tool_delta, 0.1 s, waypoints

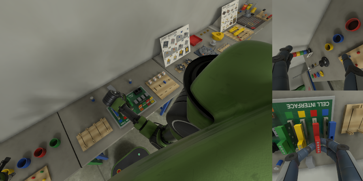R -128 805 383, -19 98 8, -77 -9 -63, 6, tips 0 -11 145, 12 12 147, -12 12 147. L -673 679 -27, -75 62 22, 60 78 -17, 126, tips 0 75 145, 12 -74 147, -12 -74 147. Base. Head -37 57. Camera 927, 0 84 54, 100 0 0

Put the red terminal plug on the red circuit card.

R500499502500500500494t500525486i500477488m500477488 L500500500499501500500 B500501500 E501500
